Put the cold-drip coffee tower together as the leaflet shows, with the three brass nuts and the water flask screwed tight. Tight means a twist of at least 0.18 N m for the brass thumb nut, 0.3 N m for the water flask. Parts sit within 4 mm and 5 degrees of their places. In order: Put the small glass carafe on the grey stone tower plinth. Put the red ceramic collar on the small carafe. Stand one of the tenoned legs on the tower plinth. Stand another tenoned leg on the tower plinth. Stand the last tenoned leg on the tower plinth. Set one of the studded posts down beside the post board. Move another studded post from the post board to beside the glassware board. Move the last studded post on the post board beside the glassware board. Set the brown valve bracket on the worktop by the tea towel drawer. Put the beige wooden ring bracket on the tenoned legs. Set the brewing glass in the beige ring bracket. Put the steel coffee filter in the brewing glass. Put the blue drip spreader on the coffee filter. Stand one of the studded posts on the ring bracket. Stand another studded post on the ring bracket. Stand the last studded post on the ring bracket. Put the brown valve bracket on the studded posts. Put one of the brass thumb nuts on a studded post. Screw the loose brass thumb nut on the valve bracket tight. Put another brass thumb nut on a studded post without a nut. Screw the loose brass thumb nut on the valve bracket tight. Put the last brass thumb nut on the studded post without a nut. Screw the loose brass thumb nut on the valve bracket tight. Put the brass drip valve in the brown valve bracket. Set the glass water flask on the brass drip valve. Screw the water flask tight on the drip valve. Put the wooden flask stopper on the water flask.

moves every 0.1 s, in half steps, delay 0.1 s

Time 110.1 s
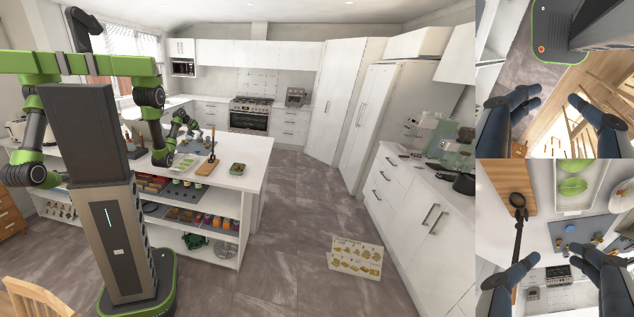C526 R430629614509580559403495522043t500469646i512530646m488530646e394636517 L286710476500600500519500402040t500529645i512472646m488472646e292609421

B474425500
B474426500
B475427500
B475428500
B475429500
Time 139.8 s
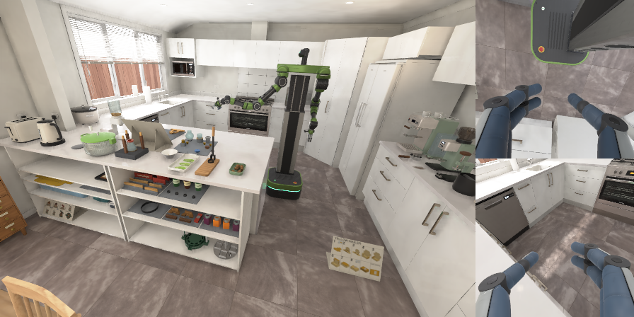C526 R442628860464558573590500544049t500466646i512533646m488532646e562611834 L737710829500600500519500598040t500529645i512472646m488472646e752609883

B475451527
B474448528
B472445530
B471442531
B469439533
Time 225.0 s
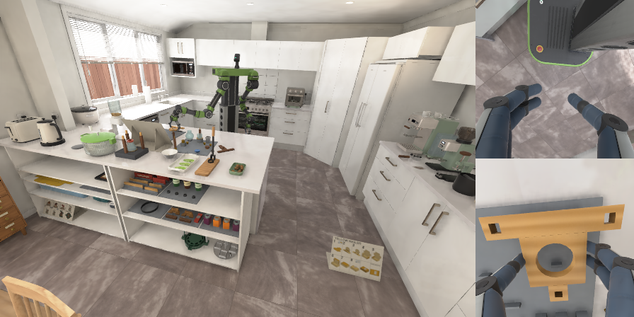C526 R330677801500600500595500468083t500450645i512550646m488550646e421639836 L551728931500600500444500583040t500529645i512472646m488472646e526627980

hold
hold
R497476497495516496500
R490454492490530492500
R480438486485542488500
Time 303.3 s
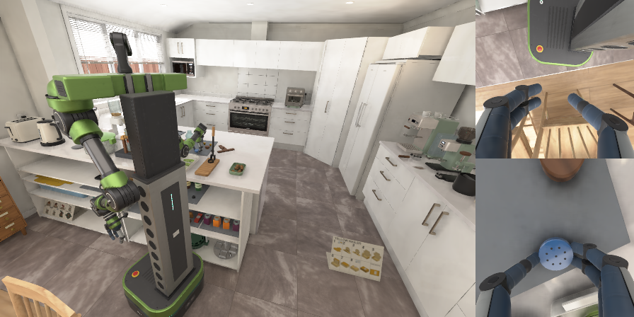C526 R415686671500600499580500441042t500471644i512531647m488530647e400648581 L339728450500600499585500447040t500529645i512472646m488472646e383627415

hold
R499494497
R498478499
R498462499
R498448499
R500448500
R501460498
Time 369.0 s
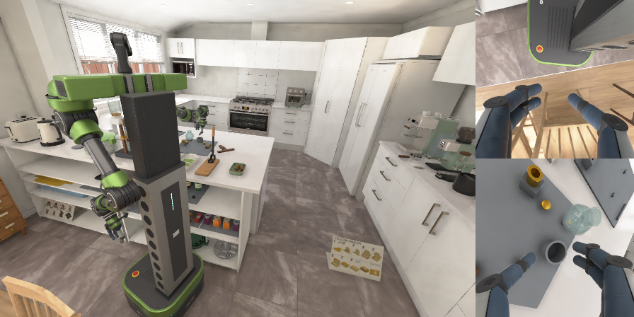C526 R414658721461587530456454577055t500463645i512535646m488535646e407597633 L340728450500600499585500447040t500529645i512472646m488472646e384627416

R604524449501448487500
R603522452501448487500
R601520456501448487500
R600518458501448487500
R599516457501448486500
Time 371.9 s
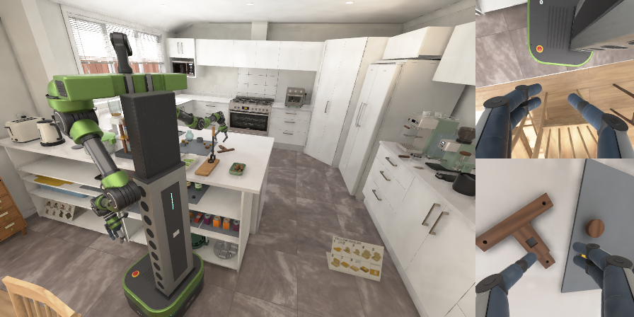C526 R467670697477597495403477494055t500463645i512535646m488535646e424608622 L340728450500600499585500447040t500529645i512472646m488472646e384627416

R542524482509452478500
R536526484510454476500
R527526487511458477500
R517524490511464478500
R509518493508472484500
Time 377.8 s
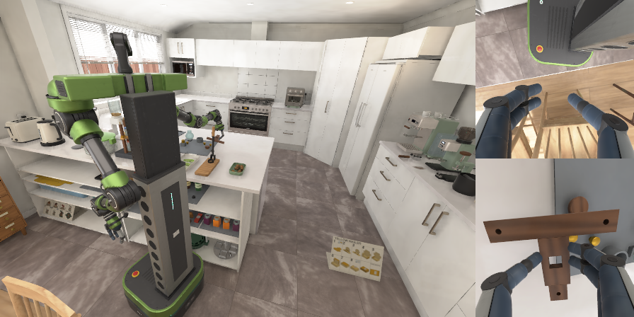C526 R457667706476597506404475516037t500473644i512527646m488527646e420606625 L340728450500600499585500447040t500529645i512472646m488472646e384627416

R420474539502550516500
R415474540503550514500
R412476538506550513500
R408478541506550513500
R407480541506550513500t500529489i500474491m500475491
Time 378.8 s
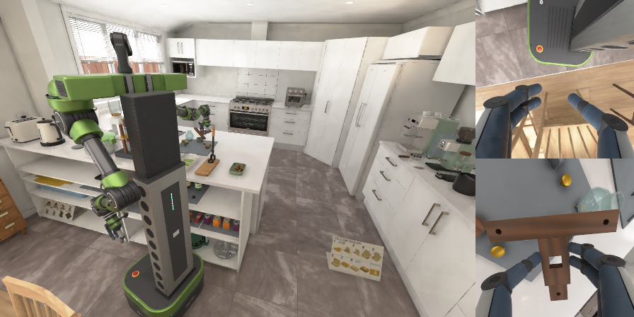C526 R422658724473591531440459569037t500473644i512527646m488527646e409594634 L340728450500600499585500447040t500529645i512472646m488472646e384627416

R396466534505552509500
R392464533505552509500
R391464530506552507500
R392462528504552506500
R393460526504552506500
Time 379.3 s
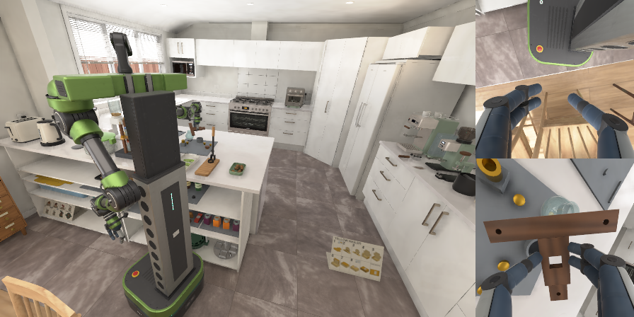C526 R403652732482589543470454583037t500473644i512527646m488527646e399592637 L340728450500600499585500447040t500529645i512472646m488472646e384627416

R392458522502552505500 L499500497
R390458517502552505500
R387458513502552505500
R387456509502552505500
R389454503500552506500
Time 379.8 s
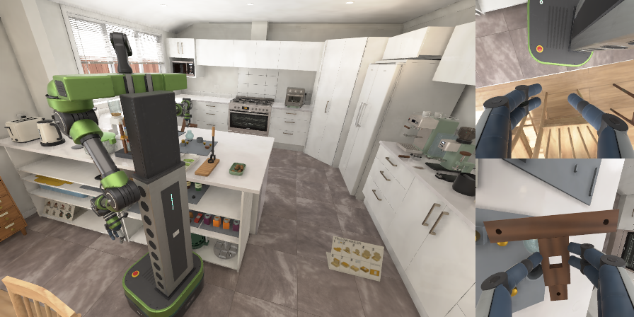C526 R382645737496587548502452588037t500473644i512527646m488527646e387588639 L339728450500600499585500447040t500529645i512472646m488472646e383627415

R389454497500552506500
R390448491500552506500
R390446485498552506500
R388442479497550507500
R386444472497550507500
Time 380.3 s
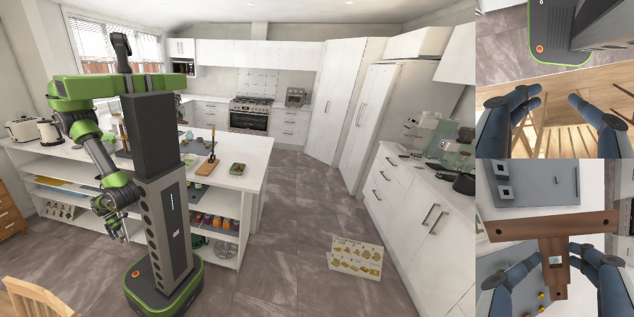C526 R360636737510588547534453581037t500473644i512527646m488527646e375581640 L339728450500600499585500447040t500529645i512472646m488472646e383627415

R385444463496550509500
R385444454496552509500
R386440446496552511500
R387438438496552511500
R390436431497550514500
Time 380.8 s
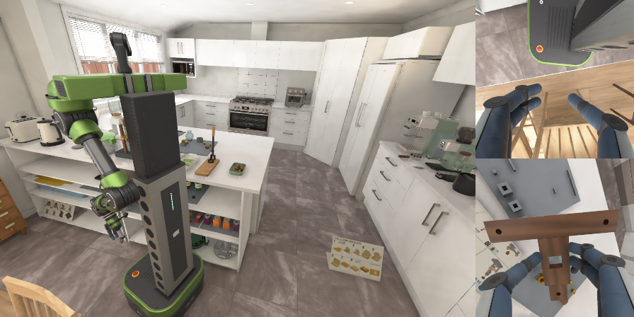C526 R338625730520590539562457566037t500473644i512527646m488527646e363578638 L339728450500600499585500447040t500529645i512472646m488472646e383627415

R393438423497550514500
R396438416496550516500
R400442409496550516500
R403444402496548516500
R406450396496546516500
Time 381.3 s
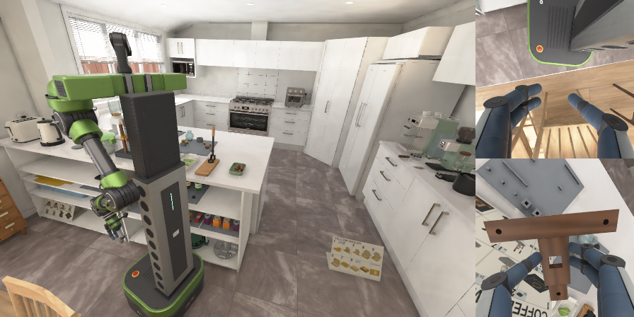C526 R317614715523593530584466542037t500473644i512527646m488527646e353585632 L339728450500600499585500447040t500529645i512472646m488472646e383627415

R406452390496546516500
R410454385496544516500
R414458380496544516500
R419460378495542517500
R423464375495542517500
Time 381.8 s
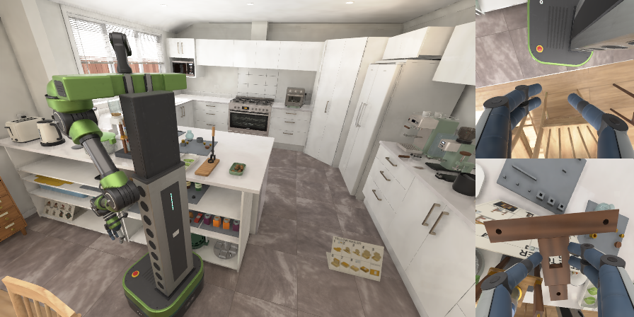C526 R299605694521595521596476515037t500473644i512527646m488527646e343594624 L339728450500600499585500447040t500529645i512472646m488472646e383627415

R426468372495540517500
R428474371495540519500
R433482370493538519500
R439496373489536522500
R445512379486534520500
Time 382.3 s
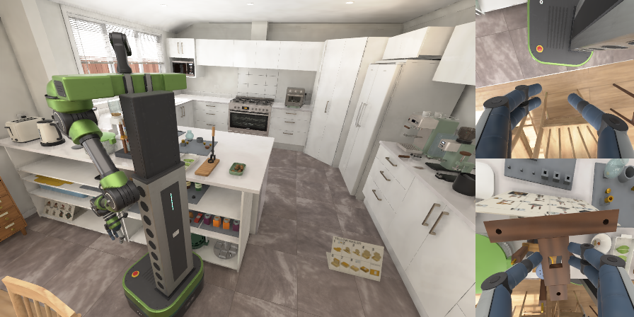C526 R284600670513598513599488489037t500473644i512527646m488527646e335602614 L339728450500600499585500447040t500529645i512472646m488472646e383627415

R460528405484528519500
R474536434483520515500
R488528465
R496516483
R500506494
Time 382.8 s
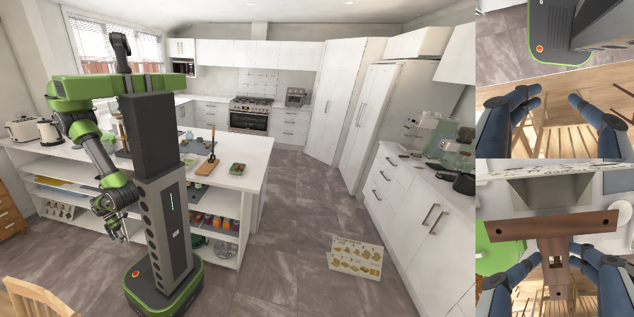C526 R277605655504600503597497474037t500473644i512527646m488527646e333611606 L339728450500600499585500447040t500529645i512472646m488472646e383627415

hold
hold
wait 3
R505498498
hold
R505498498
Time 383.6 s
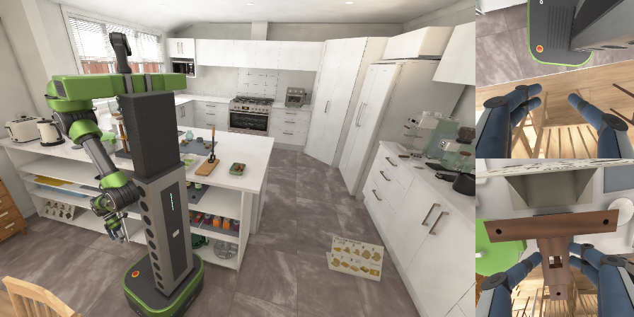C526 R277606654504600502597497474037t500473644i512527646m488527646e333612606 L339728450500600499585500447040t500529645i512472646m488472646e383627415

hold
Rt500528490i500474490m500474491
hold
hold
R502502494497502501500
R500508494
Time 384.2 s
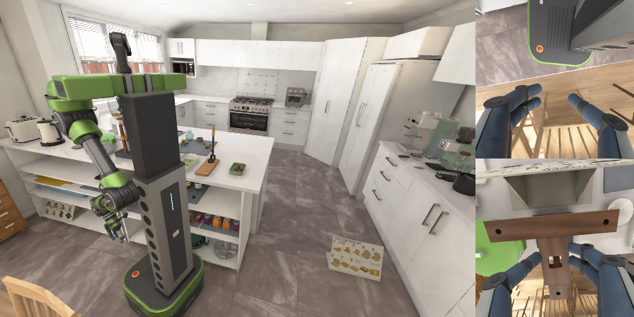C526 R277606654504600502597497474037t500472644i512527646m488527646e333612606 L339728450500600499585500447040t500529645i512472646m488472646e383627415

R501508492497502503500
R500506494497502501500
hold
hold
hold
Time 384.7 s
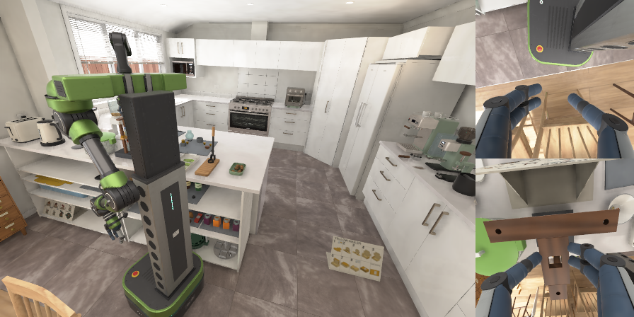C526 R277608654503600500596497473037t500472644i512527646m488527646e334613605 L339728450500600499585500447040t500529645i512472646m488472646e383627415

hold
R504502495499500502500
R506506491500500504500
R506508491
R505506493
R504502495499500502500
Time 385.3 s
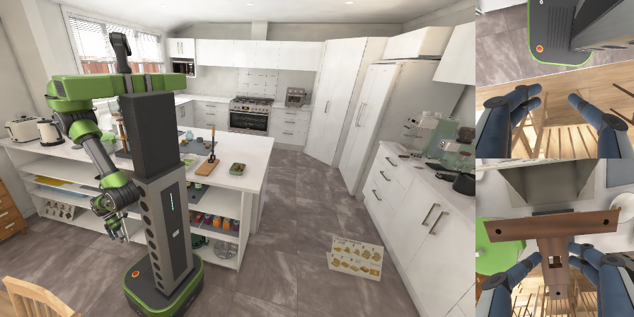C526 R277609653501600500596499473037t500472644i512527646m488527646e335614605 L339728450500600499585500447040t500529645i512472646m488472646e383627415

hold
R501500496
hold
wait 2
R501504496
R501508498
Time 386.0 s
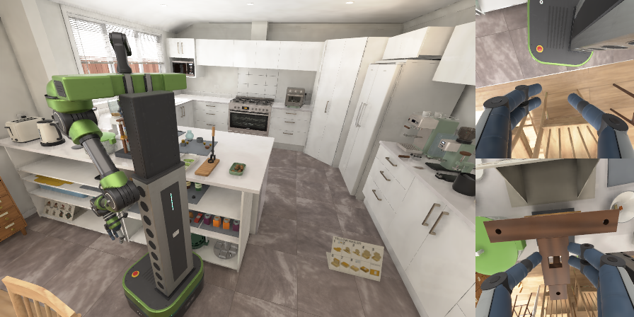C526 R277609653501600500596499473037t500472644i512527646m488527646e335615604 L339728450500600499585500447040t500529645i512472646m488472646e383627415

R501512498
R501512498
R503510497
hold
hold
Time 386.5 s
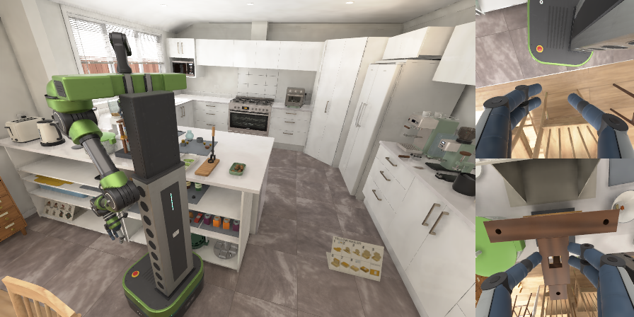C526 R277612652501600500596499473037t500472644i512527646m488527646e336616604 L339728450500600499585500447040t500529645i512472646m488472646e383627415

R501498498
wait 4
R503508497
R503518497
R503524497
R503524499
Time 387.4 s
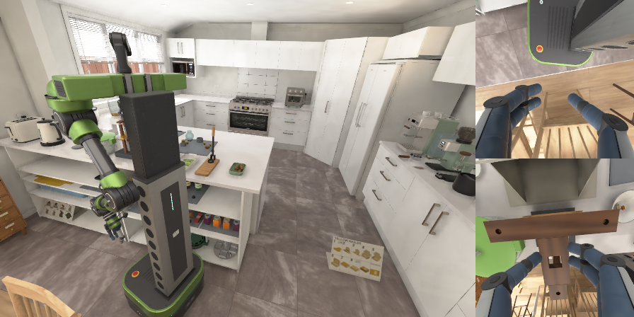C526 R277613652501600500596499473037t500472644i512527646m488527646e337617603 L339728450500600499585500447040t500529645i512472646m488472646e383627415

hold
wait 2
Rt500522493i500481494m500481494
Rt500508498i500493498m500493498
Rt500499500i500501500m500501500
Rt500498500i500502500m500502500
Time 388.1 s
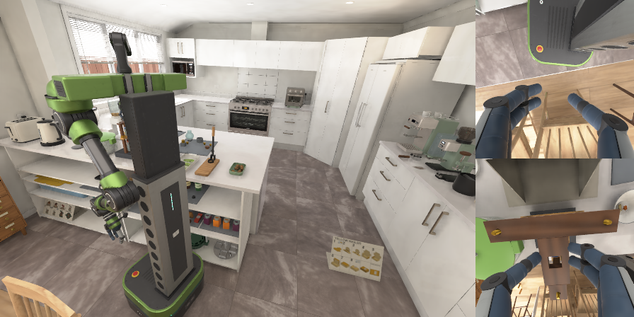C526 R277616652501600500596499473039t500471644i512528646m488527646e337619602 L339728450500600500585500447040t500529645i512472646m488472646e383627415

Rt500497500i500503500m500503500
Rt500496500i500504500m500504500
Rt500494500i500506500m500506500
Rt500495501
hold
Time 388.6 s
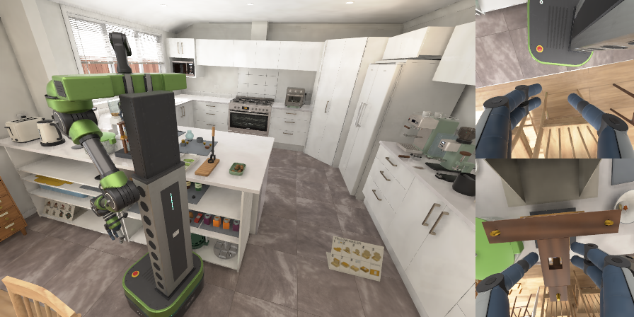C526 R277617653501600500596499473051t500465645i512533646m488533646e338619602 L339728450500600499585500447040t500529645i512472646m488472646e383627415

Ri500502501
R501494498
R502468501
R507438505501500503500i500499500
R528420526501502503500
R553422551501504503500
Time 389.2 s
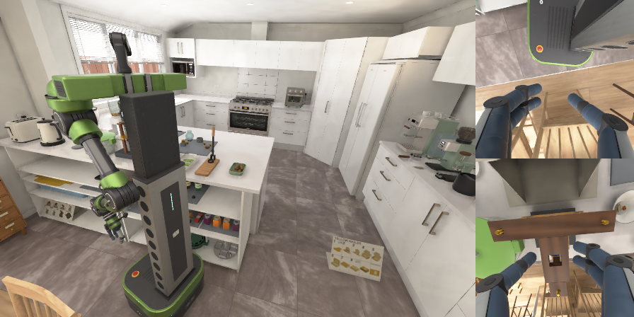C526 R278613653500600500596500473056t500463645i512536647m488535646e337617603 L339728450500600499585500447040t500529645i512472646m488472646e383627415

R579442577
R597466592499504502500
R607490598499504502500
R612504598499504502500
R613516596499504502500
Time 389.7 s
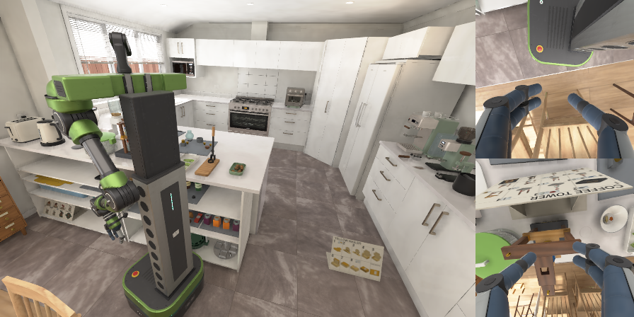C526 R291603666499600500596501470055t500463645i512535647m488535646e342611614 L339728450500600500585500447040t500529645i512472646m488472646e383627415

R614524592498506499500
R614532588498506499500
R613540583498506499500
R615548580500506500500
R614554575500508500500
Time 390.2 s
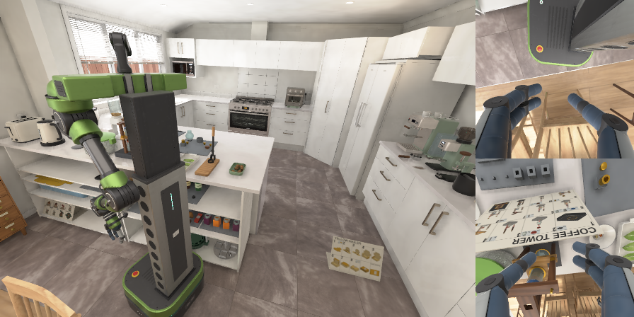C526 R313608685499600499594501467055t500463645i512535647m488535646e356611622 L339728450500600499585500447040t500529645i512472646m488472646e383627415

R614560571500508500500
R613564568500508500500
R611568563500508500500
R611570557500510500500
R609576552500510500500
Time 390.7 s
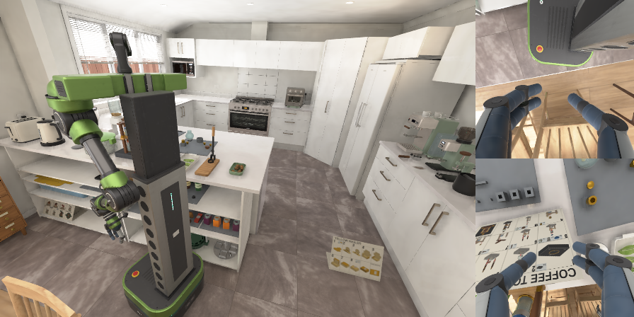C526 R335620699498600498593501462055t500463645i512535647m488535646e370613625 L339728450500600499585500447040t500529645i512472646m488472646e383627415

R608580547501510498500
R607584544503512499500
R604586541503512499500
R604592537503514499500
R601596533503514499500
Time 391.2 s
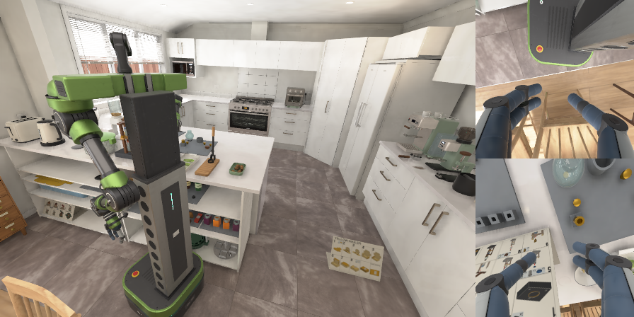C526 R356636709498600498590500456055t500463645i512535647m488535646e381616625 L339728450500600499585500447040t500529645i512472646m488472646e383627415

R598602530503514499500
R593604526503514499500
R583608520503516499500
R570608515503516497500
R548596508503514497500
